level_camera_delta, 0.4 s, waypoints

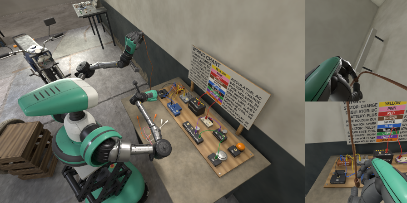R -72 787 835, -6 73 68, 98 -9 19, 12, tips 18 28 106, 18 65 108, 6 43 74, -9 40 65, -21 39 60. L -77 358 872, 72 -46 51, 4 77 64, 0, tips 17 -35 106, 19 -55 108, 6 -45 63, -10 -43 56, -22 -42 51. Base. Camera 984, -6 72 69, 100 8 0

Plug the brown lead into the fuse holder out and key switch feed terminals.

R500500500500500500493t500504501i501494500m500500500r500500501l499500500 L500500500500500500501t502483491i504518487m500500500r500501500l500500500 B500500500
